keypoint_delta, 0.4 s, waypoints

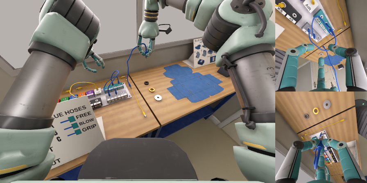R 47 219 500, -5 100 7, -53 4 -85, 7, tips 0 -12 144, 9 5 144, -10 6 144. L -242 304 502, 34 93 15, -28 -5 96, 45, tips 0 31 147, 27 -15 146, -26 -15 147. Base. Head 0 46. Camera 577, 0 72 69, 100 0 0

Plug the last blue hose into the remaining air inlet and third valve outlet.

R503492487516501501504499463t499527482i468482471m531482471 L504494483521494495503498501t500500500i500500500m500500500 B500500500
